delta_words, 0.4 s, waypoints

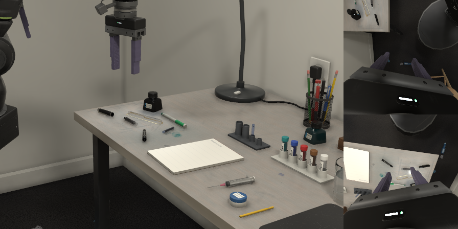R -121 419 1575, 0 100 -1, -80 0 60, 63. L -476 378 1738, 23 97 3, -90 23 -37, 75. Camera 1348, 1 33 94, 100 -3 0

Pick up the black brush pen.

R right 4 down 27 away 8 cw 23 close 35 L right 45 down 20 near 33 tipnear 10 ccw 30 tipright 18 close 45
